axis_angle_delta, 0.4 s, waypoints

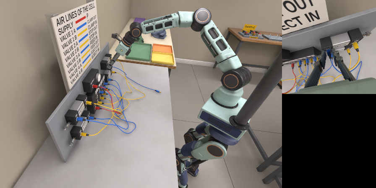R 707 262 201, 45 30 -84, 56 -83 0, 25. Base. Camera 3 850 692, 46 -63 -62, -76 -64 8

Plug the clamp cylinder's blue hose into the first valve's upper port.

position: -1.3 -0.9 1.7; rotation: -0.02 -0.05 1.00 0.5
base: 0.0 0.0 0.0
